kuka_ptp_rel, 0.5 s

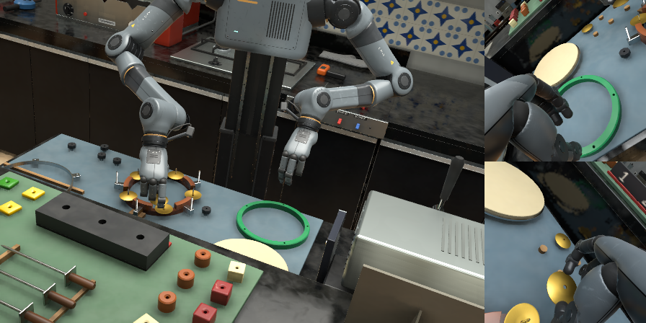R joints 18 43 -46 99 18 -52 44, 571 -178 81, 0 0 -100, 98 20 0, 22, tips 18 20 107, 26 73 109, 6 44 67, -13 41 60. L joints -8 51 -45 133 -1 -62 50, 395 146 123, 0 1 -100, -97 25 0, 34, tips 17 -22 123, 26 -72 124, 6 -72 125, -13 -40 67. Torso joints 938. Base. Camera 1632 66 815, -88 -4 -48, -12 98 14

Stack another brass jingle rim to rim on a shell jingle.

R: PTP_REL {A1 -5.74, A2 0.84, A3 -1.35, A4 3.78, A5 -6.27, A6 1.19, A7 3.80}
R: GRIP(19.0)
L: PTP_REL {A1 -0.04, A2 0.05, A3 0.03, A4 0.09, A5 0.01, A6 -0.02, A7 0.00}
L: GRIP(34.1)
